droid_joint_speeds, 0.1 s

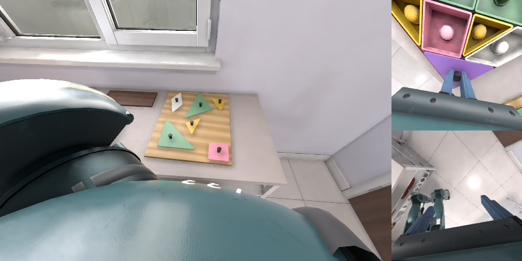R joints 51 91 -20 125 -71 114 -142, 287 -385 310, 0 0 -100, 0 -100 0, 110. L joints 79 139 -110 109 -91 62 -138, 50 600 62, 0 0 -100, 96 -29 0, 16. Torso joints 341. Base. Head 40 50. Camera 88 50 525, 49 41 -77, 64 -77 0

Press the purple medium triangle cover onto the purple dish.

[0.00, -0.01, 0.00, 0.00, 0.00, 0.01, 0.01, 0.00, -0.01, 0.02, 0.02, 0.02, 0.01, 0.01, -0.01, 1.00, 0.001, 0.000, 0.000, 0.00, 0.00, 0.00]
